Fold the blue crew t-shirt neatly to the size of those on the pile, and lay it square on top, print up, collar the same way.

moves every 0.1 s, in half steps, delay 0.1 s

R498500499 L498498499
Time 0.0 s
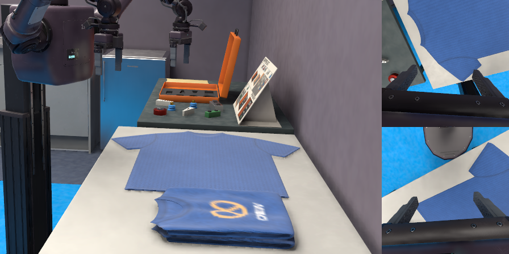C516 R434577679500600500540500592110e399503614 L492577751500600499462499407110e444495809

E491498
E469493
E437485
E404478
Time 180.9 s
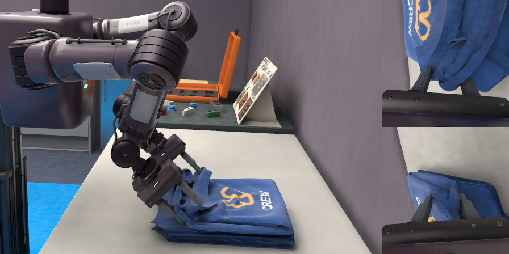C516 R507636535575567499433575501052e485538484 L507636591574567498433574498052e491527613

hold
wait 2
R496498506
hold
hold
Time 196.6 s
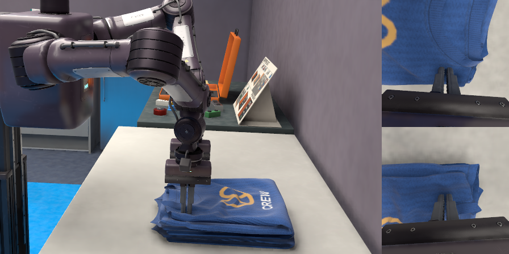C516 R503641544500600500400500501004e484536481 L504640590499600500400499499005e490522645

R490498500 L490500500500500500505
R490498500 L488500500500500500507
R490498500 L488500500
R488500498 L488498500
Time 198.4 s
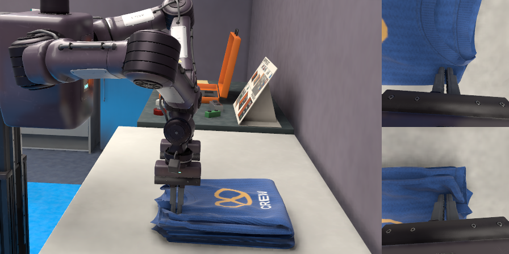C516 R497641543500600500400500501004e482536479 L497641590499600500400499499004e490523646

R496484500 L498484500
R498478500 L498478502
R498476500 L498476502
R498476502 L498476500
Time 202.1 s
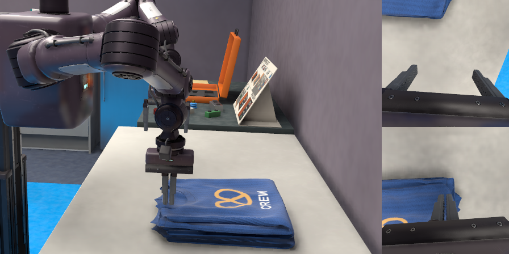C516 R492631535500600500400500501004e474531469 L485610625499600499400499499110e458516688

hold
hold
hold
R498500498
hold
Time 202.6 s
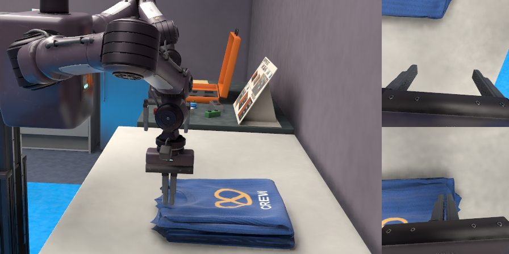C516 R492631535500600500400500501004e474531469 L485610625499600500400499499110e458516688

hold
hold
R496488496500500500540
R496478492500500500540
R496472486500500500540e486484492
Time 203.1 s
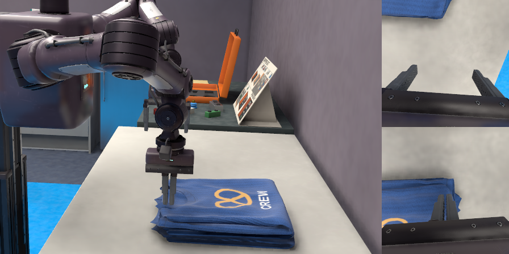C516 R492630534500600500400500501004e473531468 L485610625499600500400499499110e458516688

R496470480500500500540e480482486
R494468474500500500540
R494468470500500500540
R492470466500500500540
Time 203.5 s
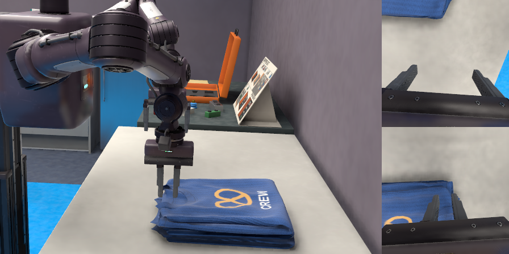C516 R491624530500600500400500501031e468528464 L485610625499600500400499499110e458516688

R490470460500500500540
R488470454500500500540e452482472
R486472450498500500536e450482472
R484474448e446502466
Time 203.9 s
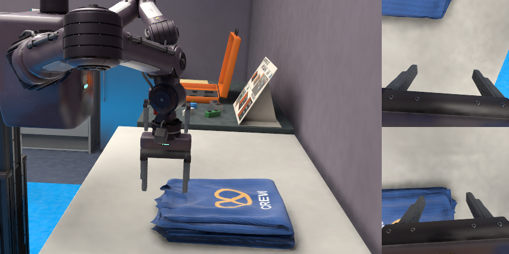C516 R490617521500600501400500501088e458526457 L485610625499600500400499499110e458516688

R484478444e444516466
R486482446
R488484454
R492490474
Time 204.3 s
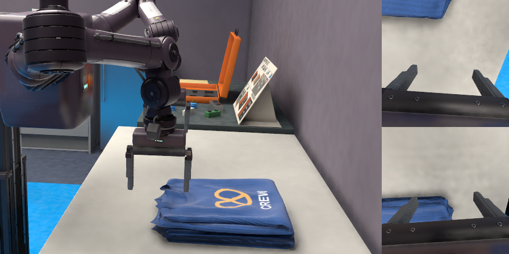C516 R487612509500600500400500501110e445528450 L485610625499600500400499499110e458516688

R496496492
hold
hold
hold
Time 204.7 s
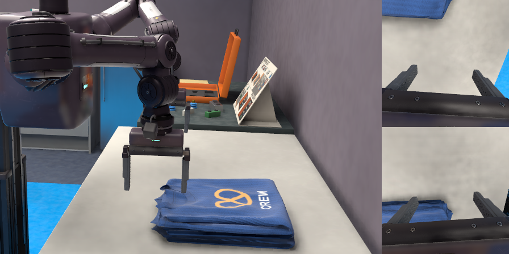C516 R486611506500600500400500501110e441530448 L485610624499600500400499499110e458516688

hold
hold
hold
hold
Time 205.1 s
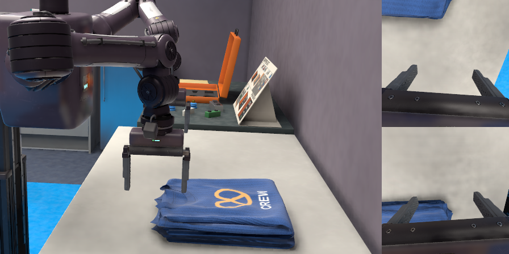C516 R486611506500600500400500501110e441530448 L485610624499600500400499499110e458516688

hold
hold
hold
hold
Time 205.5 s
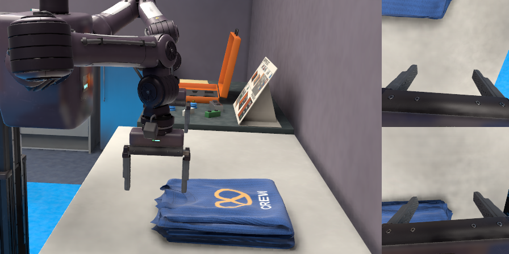C516 R486611506500600500400500501110e442530448 L485610625499600500400499499110e458516688

done
